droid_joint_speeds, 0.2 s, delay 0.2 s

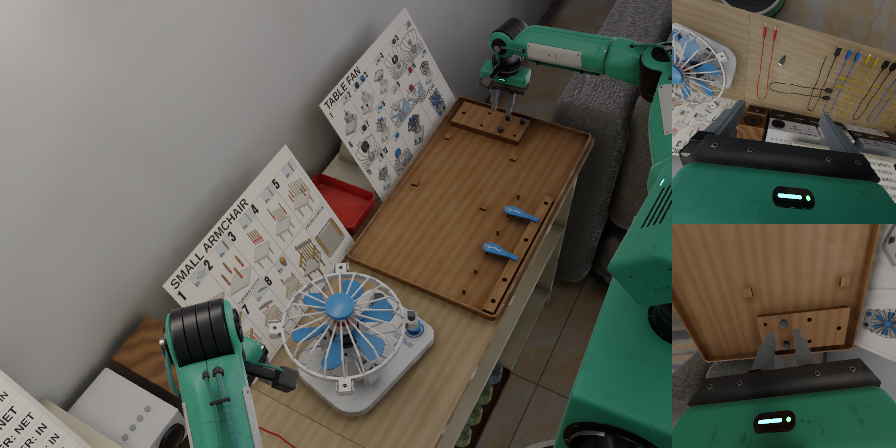R joints 85 77 -97 64 -85 78 -105, 531 -737 109, 0 1 -100, 100 2 0, 27. L joints 106 56 -76 100 105 -115 49, 537 333 429, 0 0 -100, 0 100 0, 110. Torso joints 605. Base. Camera 140 598 1322, 37 -53 -76, -87 -47 -10

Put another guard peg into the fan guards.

[-0.12, -0.05, -0.01, -0.10, 0.06, -0.12, -0.07, 0.75, 0.00, 0.00, 0.00, 0.00, 0.00, 0.00, 0.00, 0.00, 0.000, 0.000, 0.000, 0.00]
